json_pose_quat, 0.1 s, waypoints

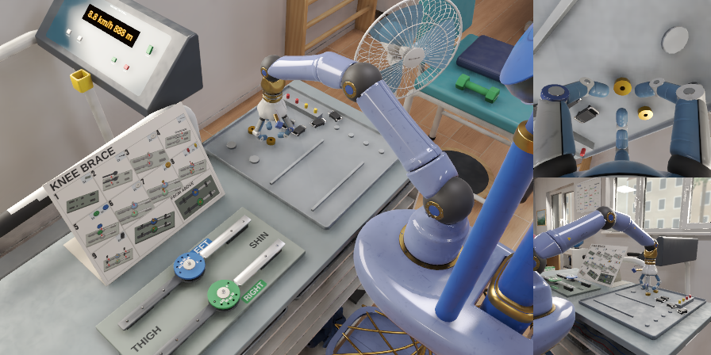R 656 -80 39, 1 1 -100, 92 39 1, 40, tips 0 -28 132, 24 14 132, -24 14 132. Base. Camera -133 888 1138, 44 -53 -72, -76 -65 1
{"arm": {"position": [0.656, -0.080, 0.039], "rotation": [0.000, 0.551, 0.835, 0.004], "gripper": 0.040, "thumb": [0.000, -0.028, 0.132], "index": [0.024, 0.014, 0.132], "middle": [-0.024, 0.014, 0.132]}, "base": [0.000, 0.000, 0.000]}

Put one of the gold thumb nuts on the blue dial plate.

{"arm": {"position": [0.656, -0.080, 0.038], "rotation": [-0.001, 0.552, 0.834, 0.005], "index": [0.025, 0.015, 0.132], "middle": [-0.024, 0.013, 0.132]}}
